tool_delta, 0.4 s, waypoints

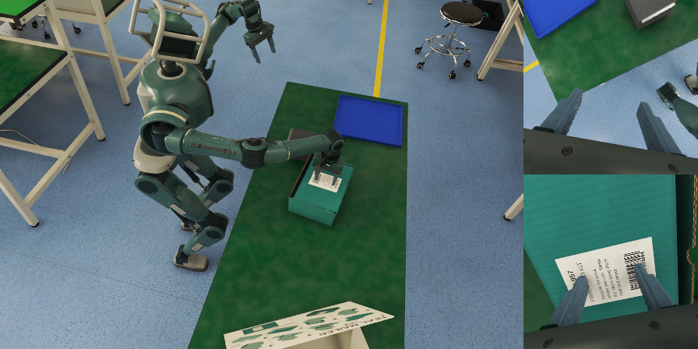R 278 1124 955, 1 100 0, -91 1 40, 60. L 39 874 1420, 34 94 -3, -77 26 -58, 70. Base. Camera 1215, 2 76 65, 100 -3 0

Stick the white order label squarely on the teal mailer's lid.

R500499460499500500501 L501499501500500500500 B501500500
